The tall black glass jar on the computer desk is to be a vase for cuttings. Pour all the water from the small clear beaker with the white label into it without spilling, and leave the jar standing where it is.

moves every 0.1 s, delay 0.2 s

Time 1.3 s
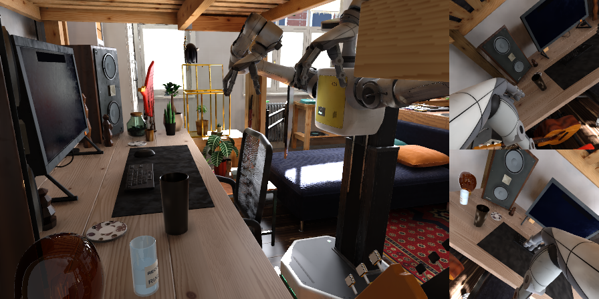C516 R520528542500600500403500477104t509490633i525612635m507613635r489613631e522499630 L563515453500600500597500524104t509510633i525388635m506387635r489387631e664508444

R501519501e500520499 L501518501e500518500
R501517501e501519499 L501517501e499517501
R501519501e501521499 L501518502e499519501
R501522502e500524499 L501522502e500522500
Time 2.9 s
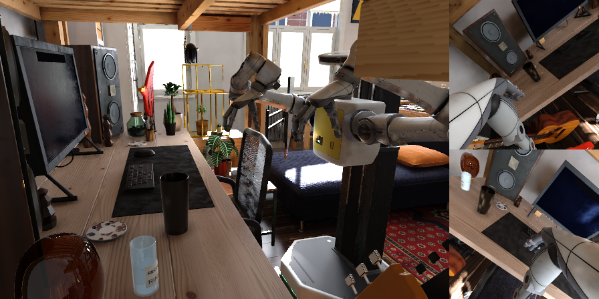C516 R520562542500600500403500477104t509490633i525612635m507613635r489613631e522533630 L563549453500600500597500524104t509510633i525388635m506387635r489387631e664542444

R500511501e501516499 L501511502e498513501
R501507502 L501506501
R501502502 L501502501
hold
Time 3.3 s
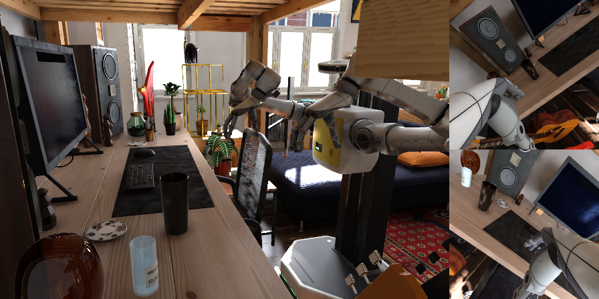C516 R520568542500600500403500477104t509490633i525612635m507613635r489613631e522540629 L563556453500600500597500523104t509510633i525388635m506387635r489387631e664549445

hold
hold
hold
Le495505498
hold
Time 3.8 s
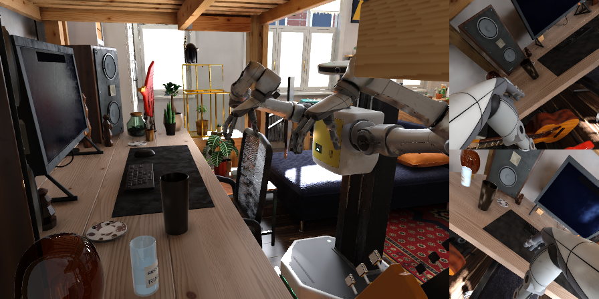C516 R520569542500600500403500477104t509490633i525612635m507613635r489613631e522540629 L563557453500600500597500524104t509510633i525388635m506387635r489387631e664550445

Le491511496
Le490511496
Lt500498501i500502501m500502500r500502500e490512496
L499500500500499501500t501495501i500505501m500505500r500505500
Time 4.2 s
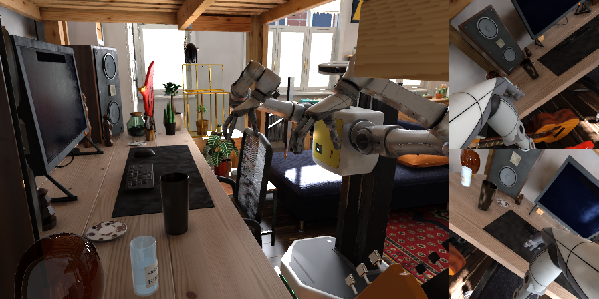C516 R520569542500600500403500477104t509490633i525612635m507613635r489613631e522540629 L563557453500600500597500524104t509510633i525388635m506387635r489387631e662552444

L498500499501498502500t501494500i500504500m500505500r500505500
L495502496502497503500t501495500i500501499m500505500r500505500
L492504492503496504500t501497500m500505500r500505500e495512497
L488506489504494506500
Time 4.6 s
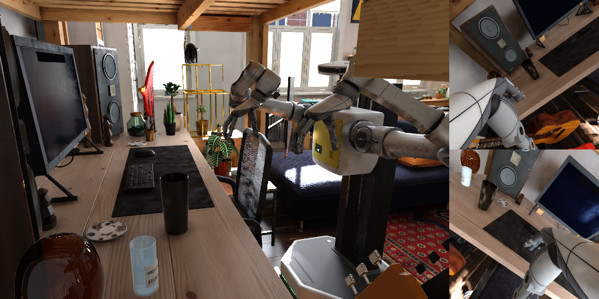C516 R520569542500600500403500477104t509490633i525612635m507613635r489613631e522541629 L563557452499600501597501525095t509505634i525395637m506392635r489391631e659556443

L485508488504493507500t500499500i500492498m500501500
L483510486505491508500t500492501i500496499m500501500
L481509484506490509500t500499500i500494498
L479511482507489511500t500501500i500500499
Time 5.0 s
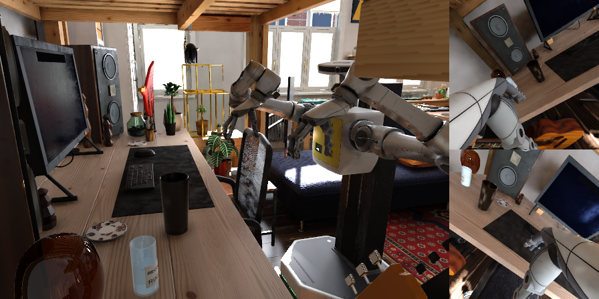C516 R520569542500600500403500477104t509490633i525612635m507613635r489613631e522540630 L557560448491599506594507533090t510502634i524395637m506396635r489396631e658561442

L477512481507488512500i500502499
L477513480507488512500i500504500
L476512481507488512500t500497500i500501500m500501500
L476513481507488512500t500501500i500502500m500499500
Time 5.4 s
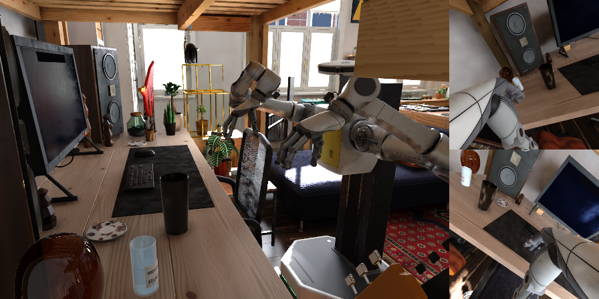C516 R520569542500600500403500477104t509490633i525612635m507613635r489613631e522540630 L548564441476596513587515548090t510501634i524393635m506397635r489396631e657567441

L476513481507487512500m500499500
L476513481507487512500
L476512481507488512500
L475512481508488513500
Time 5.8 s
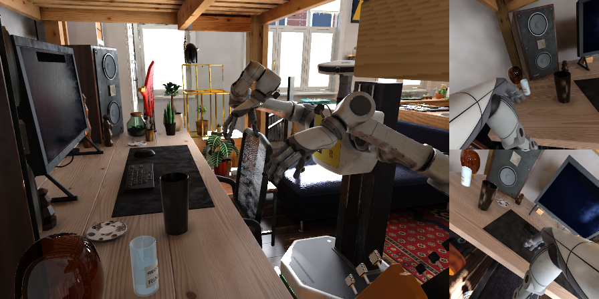C516 R520569542500600500403500477104t509490633i525612635m507613635r489613631e522540630 L536570432459589518574522564089t510501634i524396635m506396635r489396631e654575441

L475512481508487512500
L475513481507487512500
L475512481507487512500
L475513481507487512500
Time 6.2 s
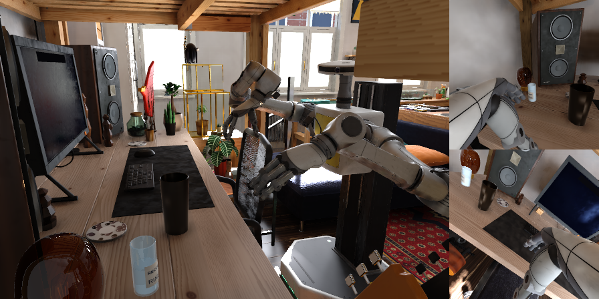C516 R520569542500600500403500477104t509490633i525612635m507613635r489613631e522540630 L525575424442579519558524578090t510502634i524396635m506396635r489396631e647586441

L475512481507487512500
L475513481508487513500
L475513481508487513500
L474514482507487512500
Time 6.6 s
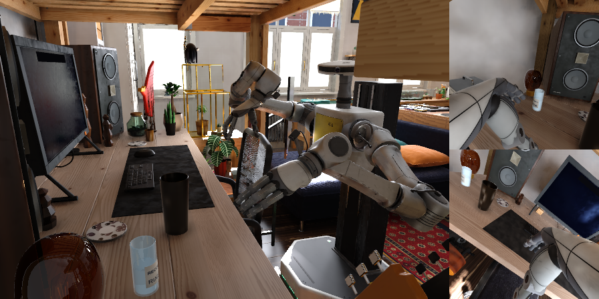C516 R520569542500600500403500477104t509490633i525612635m507613635r489613631e522540630 L514580415427567515539523589090t510502634i524396635m506396635r489396631e637598444

L474513482507487512500
L475513483507487512500
L476513483507487512500e463521521
L477512483507488511500e463517521
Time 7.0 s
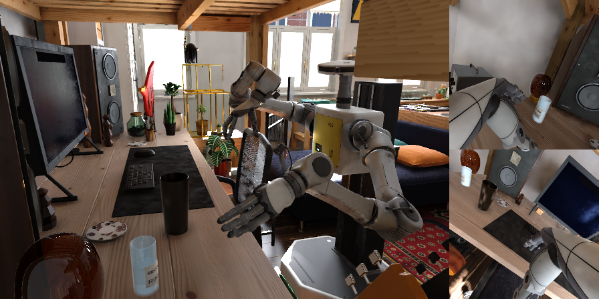C516 R520569542500600500403500477104t509490633i525612635m507613635r489613631e522540630 L503585407415552508520517596090t510502634i524396635m506396635r489396631e623611451

L478510484507489510500e463513522
L480509486506490509500e465510522
L483508488505490509500e469507520
L485507491504492507500
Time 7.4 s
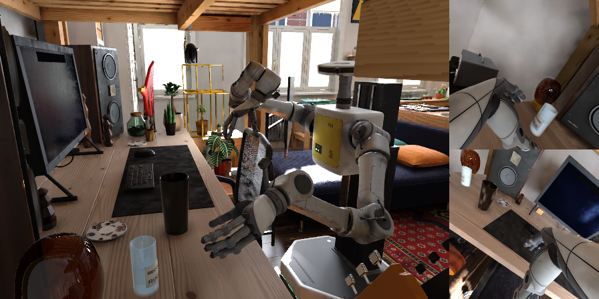C516 R520569542500600500403500477104t509490633i525612635m507613635r489613631e522540629 L492590399408539499502508600090t510502634i524396635m506396635r489396631e609618459

L488505493503494506500
L492503495502495504500
L496502497502496503500
hold
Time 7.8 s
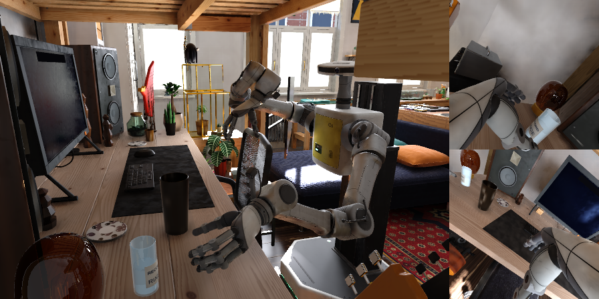C516 R520569542500600500403500477104t509490633i525612635m507613635r489613631e522540629 L485593394405530491492502600090t510502634i524396635m506396635r489396631e599619466

hold
hold
hold
hold
L501496501
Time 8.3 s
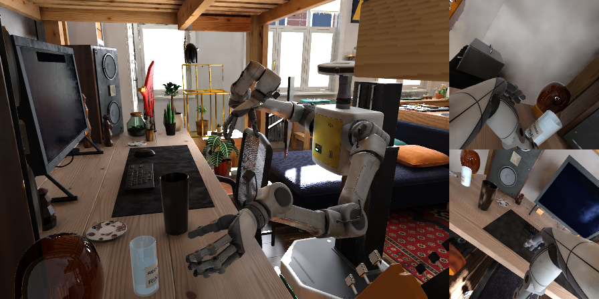C516 R520569542500600500403500477104t509490633i525612635m507613635r489613631e522540629 L484594393405528489488499599090t510502634i524396635m506396635r489396631e596620468

hold
hold
L501498502
hold
hold
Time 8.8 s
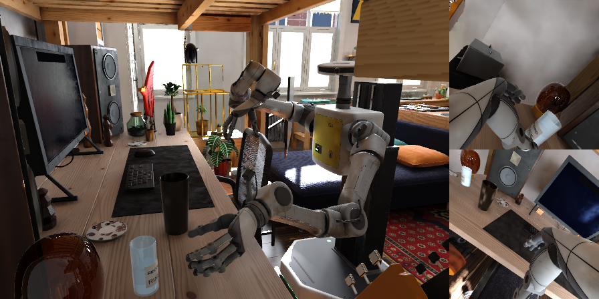C516 R520569542500600500403500477104t509490633i525612635m507613635r489613631e522540629 L484594393405528489488499599090t510502634i524396635m506396635r489396631e596619467

L499499501
L497500501
L492502500
L488503499
L484504499
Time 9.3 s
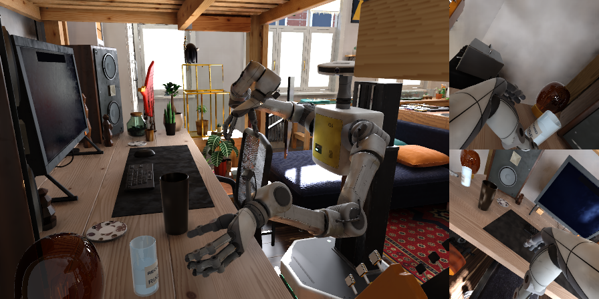C516 R520569542500600500403500477104t509490633i525612635m507613635r489613631e522540629 L484594393405528489488499599090t510502634i524396635m506396635r489396631e595619468

L483505500
L482506500
L482506499
L482506499
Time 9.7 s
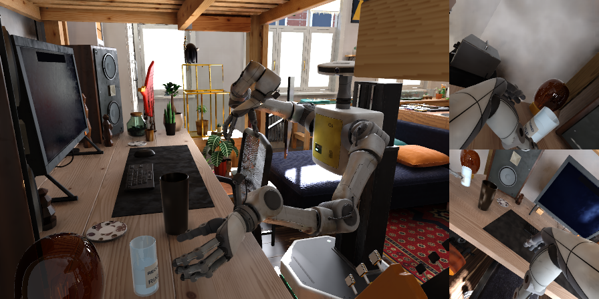C516 R520569542500600500403500477104t509490633i525612635m507613635r489613631e522540629 L477596392405528489488500599090t510502634i524396635m506396635r489396631e589616470

L482505499
L482504499
L482504499
L483505499
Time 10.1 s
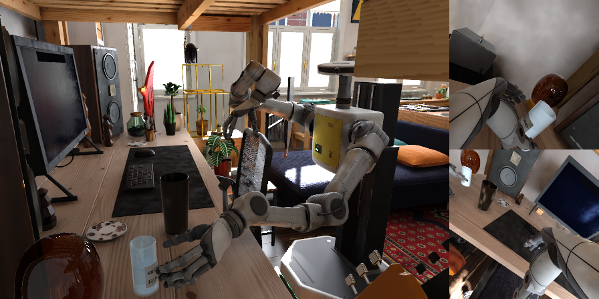C516 R520569542500600500403500477104t509490633i525612635m507613635r489613631e522540629 L469599391405528489488499599090t510502634i524396635m506396635r489396631e582611473

L485505500
L489503500
L494501501
L498499501
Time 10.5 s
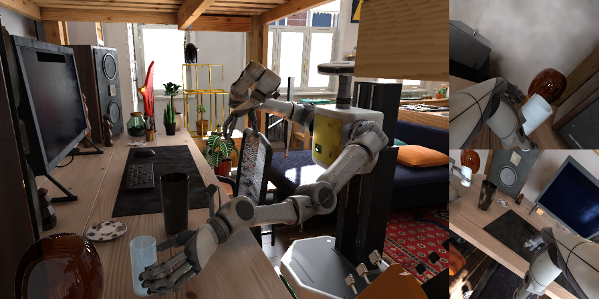C516 R520569542500600500403500477104t509490633i525612635m507613635r489613631e522540629 L461602390405528489488500599090t510502634i524396635m506396635r489396631e573603477

L501498502
hold
hold
hold
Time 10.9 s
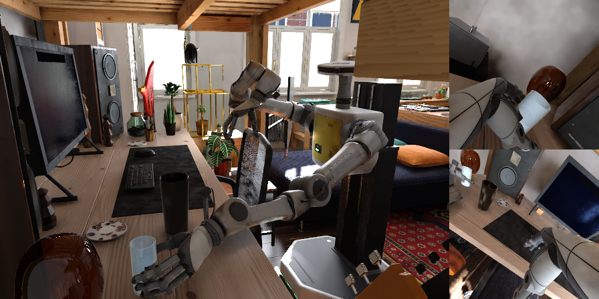C516 R520569542500600500403500477104t509490633i525612635m507613635r489613631e522540629 L459603390405528489488500599090t510502634i524396635m506396635r489396631e570599478

hold
hold
L504497503
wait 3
Lt500499500i501503500m500503500r500503500
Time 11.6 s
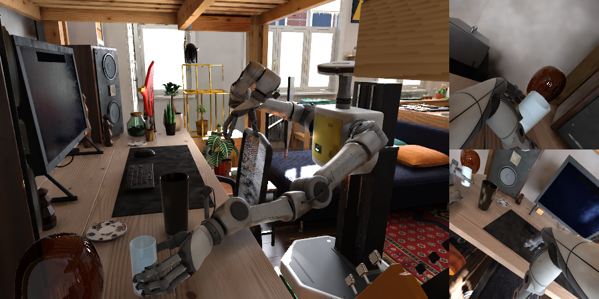C516 R520569542500600500403500477104t509490633i525612635m507613635r489613631e522540629 L459603390405528489488499599090t510502634i524396635m506396635r489396631e571600478

Lt501495500i501506500m500506500r500506500
Lt501492500i500509500m500509500r500509500
Lt502490500i500510500m500510500r500510500
Lt502490500i500511500m500511500r500511500
Lt502490500i500511500m500511500r500511500
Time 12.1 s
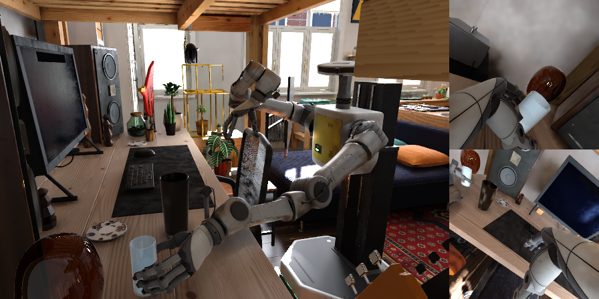C516 R520569542500600500403500477104t509490633i525612635m507613635r489613631e522540629 L459603390405528489488499599076t511496634i525404635m506404635r489404631e571600478

Lt502490500i500511500m500511500r500511500
Lt502490500i500505500m500506500r500505500
Lt501492500i500505500m500505500r500505500
Lt500497500i500504500m500504500
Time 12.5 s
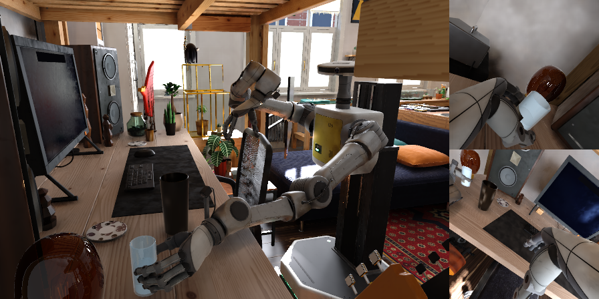C516 R520569542500600500403500477104t509490633i525612635m507613635r489613631e522540629 L459603390405528489488499599050t513483634i525418635m506417635r489418631e571600478

Lt500496499m500502499r500505500
Lt501486497i499508498m500504498r500502500
Lt502477494i499511497m500505498r500503499
Lt501477495
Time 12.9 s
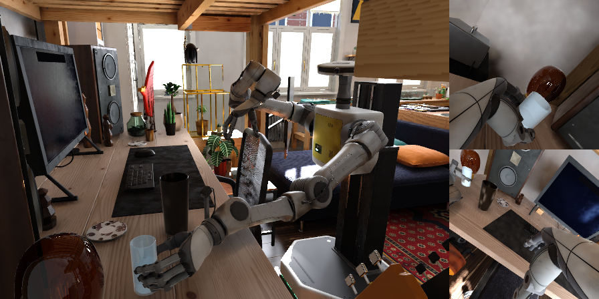C516 R520569542500600500403500477104t509490633i525612635m507613635r489613631e522540629 L459603390405528489488500599045t513481634i525420636m506420635r489421632e571600478

Lt502477495i499513498m500507499
Lt501478496m500508499
Lt501478496
Lt501477495
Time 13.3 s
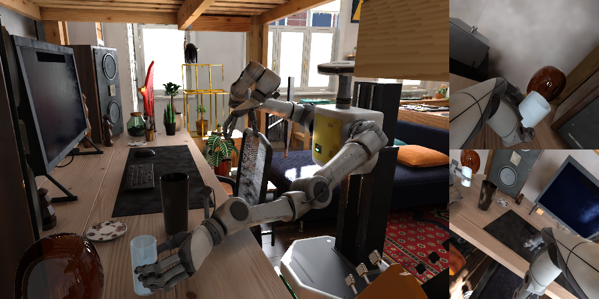C516 R520569542500600500403500477104t509490633i525612635m507613635r489613631e522540629 L459603390405528489488500599043t514479634i525421635m506420635r489420631e571600478

Lt501479496i499511498m500506499r500502500
Lt501480496i499510498
Lt501481496
Lt501478495i499512497m500507498r500503499
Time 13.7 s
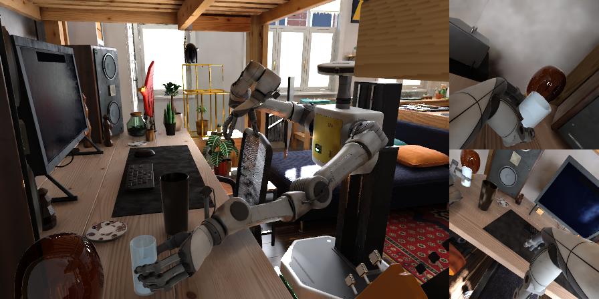C516 R520569542500600500403500477104t509490633i525612635m507613635r489613631e522540629 L459603390405528489488500599043t514480634i525421635m507421635r489420631e571600478

Lt501477495
L503497503t501477495
L503495503t501477495
L503492503t501477495
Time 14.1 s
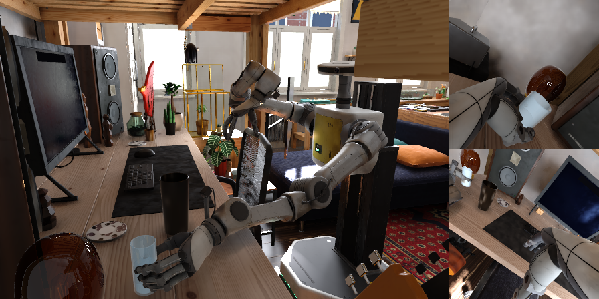C516 R520569542500600500403500477104t509490633i525612635m507613635r489613631e522540629 L459603390405528489488500599043t514480634i525421635m507421635r489420631e571600478

L503488503t501477495
L504487503t501477495
L504486503t501477495
L503486503t501477495
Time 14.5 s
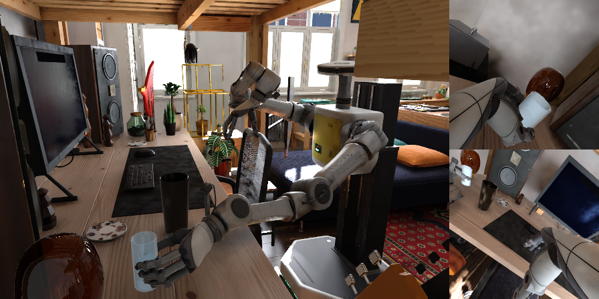C516 R520569542500600500403500477104t509490633i525612635m507613635r489613631e522540629 L460600391405528489488500599043t514480634i525421635m507421635r489420631e571601478

L503486503t501477495
L503487503t501477495r500502500
L504490502t501477495
L503492502t501477495
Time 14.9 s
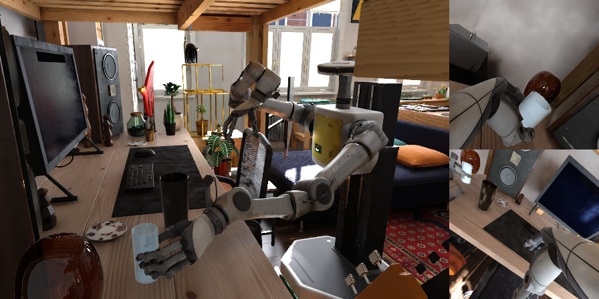C516 R520569542500600500403500477104t509490633i525612635m507613635r489613631e522540629 L460596391405528489488499599043t514480634i525421635m507421635r489420631e572601477

Lt501477495r500503500
Lt501477495
Lt501477495
Lt501477495r500504499
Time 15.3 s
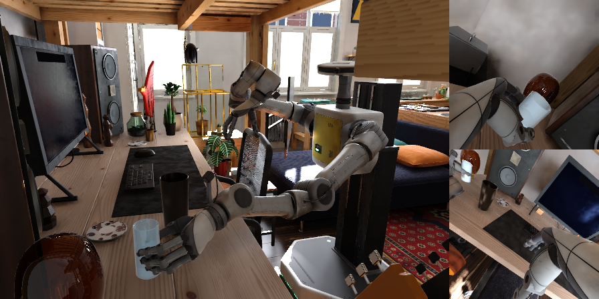C516 R520569542500600500403500477104t509490633i525612635m507613635r489613631e522540629 L461594391405528489488499599043t514480634i525421635m507421635r489420632e573601476

Lt501477495
Lt501477495i499512498
L501498502t501476495
Lt501476495
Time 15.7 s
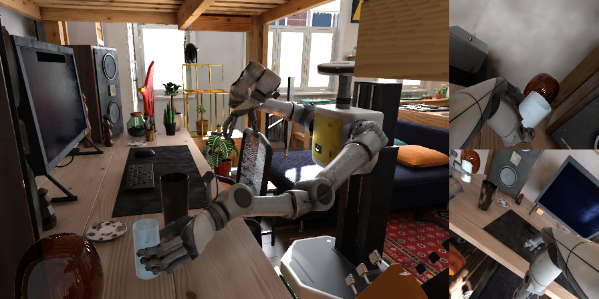C516 R520569542500600500403500477104t509490633i525612635m507613635r489613631e522540629 L461594391405528489488500599043t514480634i525421635m507421635r489421631e573601476

Lt501477495
Lt501477495
Lt501477495
Lt501477495
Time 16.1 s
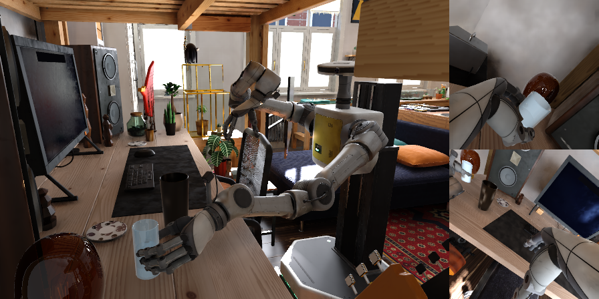C516 R520569542500600500403500477104t509490633i525612635m507613635r489613631e522540629 L460594391405528489488500599043t514480634i525421635m507421635r489421631e572601477

Lt501477495
L502496502t501477495
L502495502t501477495
L502494503t501477495
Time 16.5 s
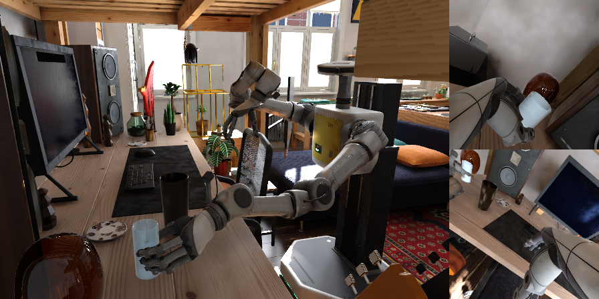C516 R520569542500600500403500477104t509490633i525612635m507613635r489613631e522540629 L460594391405528489488499599043t514480634i525421635m507421635r489421631e572601477

L503493504t501477495
L503491505t501477495e503499497
L504490505499501500500t501477495e503500496
L504490506t501477495
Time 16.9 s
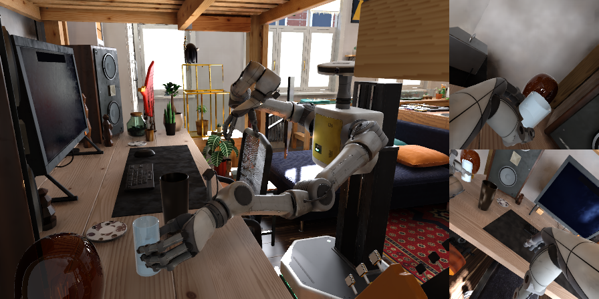C516 R520569542500600500403500477104t509490633i525612635m507613635r489613631e522540629 L461592392405528489488499599043t514480634i525421635m507421635r489421631e573601476

L504490508t501477495
L505488509t501477495
L505488510t501477495
L506488511500501500500t501477495
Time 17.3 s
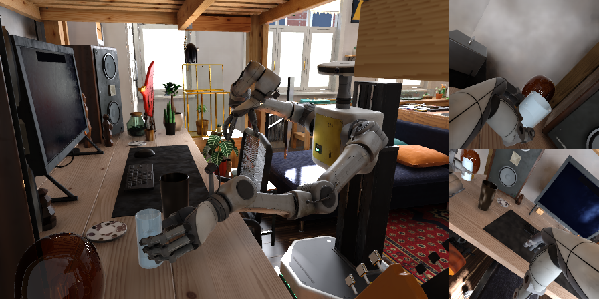C516 R520569542500600500403500477104t509490633i525612635m507613635r489613631e522540629 L462589394405528489489500599043t514480634i525421635m507421635r489421631e575603475

L506489513t501477495
L506489514t501477495
L506489515t501477495
L507489515498501499500t501477495
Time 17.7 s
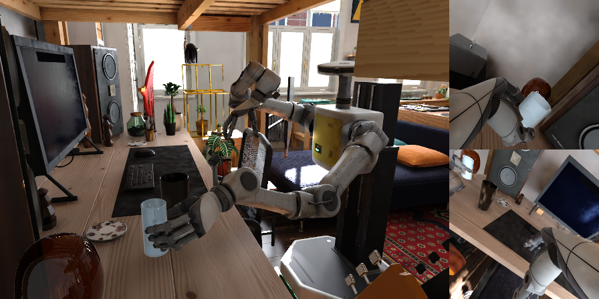C516 R520569542500600500403500477104t509490633i525612635m507613635r489613631e522540629 L464585399405528490489500599043t514480634i525421635m507421635r489421631e577606475

L507489516496501498500t501477495
L507489516495501498500t501477495
L508490516494501497500t501477495
L508490516493501497500t501477495m499507498
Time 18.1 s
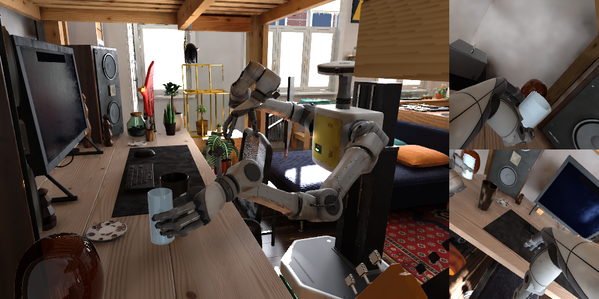C516 R520569542500600500403500477104t509490633i525612635m507613635r489613631e522540629 L467581405405530489490504599043t514480634i525421635m507421635r489421631e579610475

L508490517492501496500t501477495e508505496
L507491517491501496500t501477495
L507490517490501495500t501477494
L507492517490501495500t501477494
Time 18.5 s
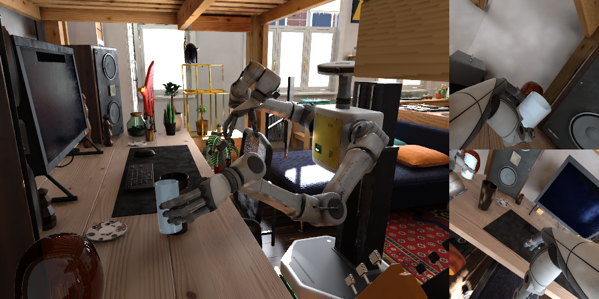C516 R520569542500600500403501477104t509490633i525612635m507613635r489613631e522540629 L470578411407533487491514599043t514480634i525421635m506421635r489421631e582613474

L507491518490501495500t500477495
L507491518489501495500t500477495
L506491518488501494500t500477495
L505492517488501494500t500477495
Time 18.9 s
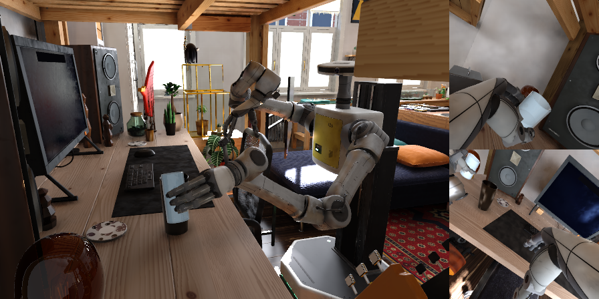C516 R520569542500600500403501477104t509490633i525612635m507613635r489613631e522540629 L472576417409538483494529596043t514480634i525421635m506421635r489421631e585615473

L504493517488501494500t500477495
L503493516488501494500t500477495
L503493516488500495500t500477495e505498495
L503494514489500495500t500477495e505498495
